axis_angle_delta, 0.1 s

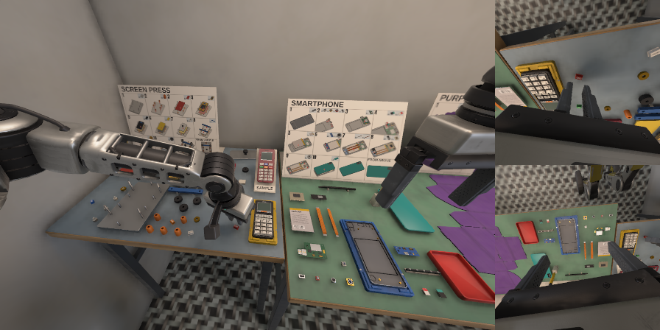R 289 -277 250, 0 0 -100, 0 100 0, 110. L 407 20 42, 21 -12 -97, 50 87 0, 19. Base. Camera 127 -3 441, 80 -3 -60, -3 -100 0

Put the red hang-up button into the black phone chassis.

right position: 0.0 0.0 0.0
left position: 0.0 0.1 0.0
base: 0.0 0.0 0.0
